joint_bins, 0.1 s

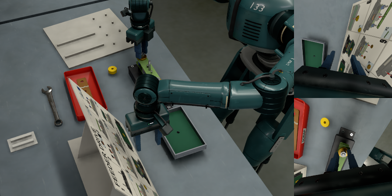R joints 106 53 -110 119 -85 79 126, 391 -208 115, -1 0 -100, -88 -47 1, 26. L joints 98 32 -98 67 -82 89 -60, 578 222 157, 0 -1 -100, 100 -8 0, 50. Torso joints 405. Base. Camera 933 973 1128, -31 -65 -69, -90 44 -2

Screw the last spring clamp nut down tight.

128 127 129 127 129 129 83 61 128 128 128 128 128 128 128 115 128 128 128 128
